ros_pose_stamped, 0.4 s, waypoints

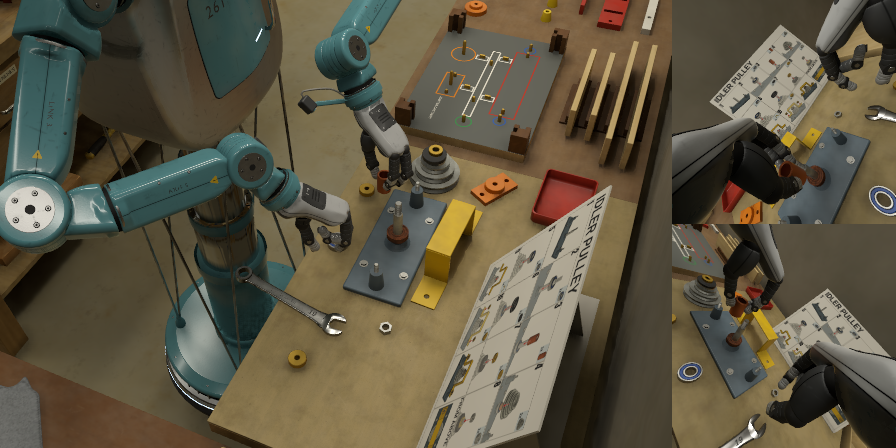R 382 -232 1016, 0 0 -100, 94 34 0, 11, tips 15 28 124, 15 65 125, 6 43 74. L 415 -62 1020, 1 0 -100, -94 35 -1, 16, tips 16 -28 124, 24 -59 126, 6 -60 125. Base. Camera 730 -896 1899, -30 60 -74, 91 40 -4
right_pose: {position: {x: 0.3821, y: -0.2321, z: 1.0155}, orientation: {x: -0.573, y: -0.819, z: 0.000, w: 0.001}}
right_gripper: {position: 0.0113}
right_thumb: {thumb_x: 0.0149, thumb_y: 0.0280, thumb_z: 0.1245}
right_index: {index_x: 0.0150, index_y: 0.0653, index_z: 0.1251}
right_middle: {middle_x: 0.0061, middle_y: 0.0434, middle_z: 0.0742}
left_pose: {position: {x: 0.4146, y: -0.0621, z: 1.0199}, orientation: {x: -0.572, y: 0.820, z: -0.003, w: 0.001}}
left_gripper: {position: 0.0162}
left_thumb: {thumb_x: 0.0156, thumb_y: -0.0280, thumb_z: 0.1243}
left_index: {index_x: 0.0235, index_y: -0.0589, index_z: 0.1257}
left_middle: {middle_x: 0.0061, middle_y: -0.0596, middle_z: 0.1255}
base: {forward: 0.0000, left: 0.0000, turn_left: 0.000}

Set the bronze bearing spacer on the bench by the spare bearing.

right_pose: {position: {x: 0.3822, y: -0.2320, z: 1.0157}, orientation: {x: -0.573, y: -0.819, z: 0.000, w: 0.000}}
right_gripper: {position: 0.0116}
right_thumb: {thumb_x: 0.0148, thumb_y: 0.0281, thumb_z: 0.1244}
right_index: {index_x: 0.0148, index_y: 0.0651, index_z: 0.1250}
right_middle: {middle_x: 0.0057, middle_y: 0.0436, middle_z: 0.0739}
left_pose: {position: {x: 0.3586, y: -0.0406, z: 0.9429}, orientation: {x: -0.572, y: 0.820, z: -0.001, w: 0.000}}
left_gripper: {position: 0.0014}
left_thumb: {thumb_x: 0.0167, thumb_y: -0.0435, thumb_z: 0.1203}
left_index: {index_x: 0.0222, index_y: -0.0518, index_z: 0.1234}
left_middle: {middle_x: 0.0058, middle_y: -0.0517, middle_z: 0.1219}
base: {forward: 0.0000, left: -0.0001, turn_left: 0.000}
